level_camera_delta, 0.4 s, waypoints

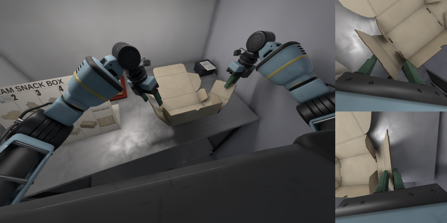R 321 386 462, -17 98 -5, 94 18 30, 15. L -67 370 342, 29 96 -1, 83 -25 -50, 75. Base. Head -11 53. Camera 543, 0 80 60, 100 0 0

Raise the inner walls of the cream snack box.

R502502501500500499499 L505538517515568531535 B500500500
